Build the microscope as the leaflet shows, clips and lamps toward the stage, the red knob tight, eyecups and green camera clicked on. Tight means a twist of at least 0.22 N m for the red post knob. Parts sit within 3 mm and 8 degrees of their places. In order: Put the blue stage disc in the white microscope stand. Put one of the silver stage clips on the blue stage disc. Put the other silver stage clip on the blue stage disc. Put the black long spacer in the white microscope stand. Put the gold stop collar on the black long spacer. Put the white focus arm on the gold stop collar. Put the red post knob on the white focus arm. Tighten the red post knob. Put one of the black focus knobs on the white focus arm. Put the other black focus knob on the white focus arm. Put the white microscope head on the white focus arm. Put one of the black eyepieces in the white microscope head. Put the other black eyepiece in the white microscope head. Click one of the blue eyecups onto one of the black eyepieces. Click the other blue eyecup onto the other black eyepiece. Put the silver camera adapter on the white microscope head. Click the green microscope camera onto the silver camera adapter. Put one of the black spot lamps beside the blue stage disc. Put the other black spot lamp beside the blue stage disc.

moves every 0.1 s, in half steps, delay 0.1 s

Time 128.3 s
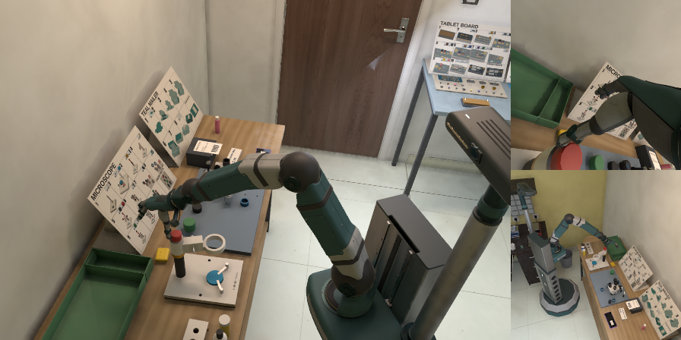C541 R432769489487599505412486545096t542490621i524605625m507606626e532672444

R536512465503494497500t476492500
R516506445503490497500t481481496
R494508439501488499500t486474493
R472508454500490500500t497470493
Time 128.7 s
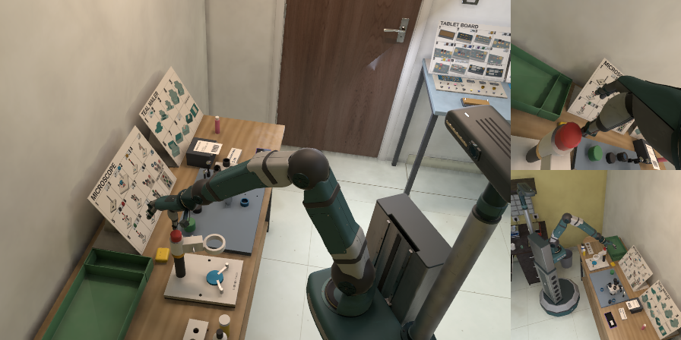C541 R438769487487599506411486544078t505513627i524605625m507606626e536670442

R461504474499494499500t512474495
R463500502t521484499
R473502529499506501500t529496506
R494506545499510501500t527507509
